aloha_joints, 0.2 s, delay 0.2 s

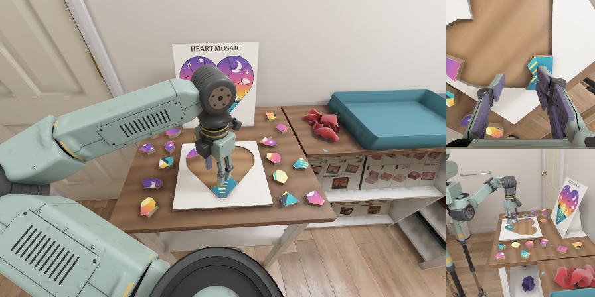R joints -67 102 66 133 64 98 -21, 537 -15 917, 0 0 -100, -77 -64 0, 52. Torso joints 586. Base. Head -5 46. Camera 236 -8 1316, 69 -6 -72, -9 -100 0
[-1.172, 1.789, 1.146, 2.329, 1.118, 1.718, -0.364, 0.43, 0.586, 0.000, 0.000, 0.000, -0.091, 0.800]

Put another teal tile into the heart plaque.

[-1.361, 1.809, 1.238, 2.144, 1.192, 1.717, 0.405, 0.43, 0.585, 0.000, 0.000, 0.000, -0.093, 0.800]
